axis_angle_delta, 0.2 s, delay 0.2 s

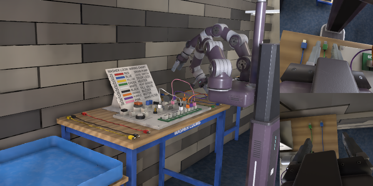R 644 -269 203, 52 4 -85, 10 -100 1, 86. L 268 -151 74, -66 1 -75, 1 100 1, 32. Base. Camera -636 1673 479, 63 -75 -20, -76 -65 1

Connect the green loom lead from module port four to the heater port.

right position: 1.0 0.2 -1.0; rotation: -0.18 -0.90 0.39 0.7
left position: 0.0 -0.1 -1.5; rotation: 0.36 -0.16 0.92 0.5
base: 0.0 0.0 0.0
